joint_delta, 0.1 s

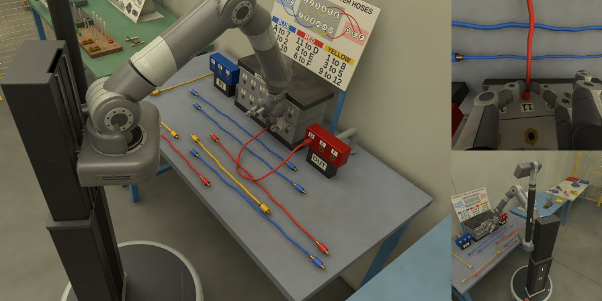R joints -18 49 14 99 -12 26 -96, 577 337 87, 10 22 -97, -53 84 14, 4, tips 0 -14 175, 30 102 174, 0 13 176, -30 95 176. Torso joints 866. Base. Camera 228 -830 1026, 11 73 -67, 99 -11 5

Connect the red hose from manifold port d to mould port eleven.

R502496502505500499499496t500522489i500507496m500467482r500502499 B500500500
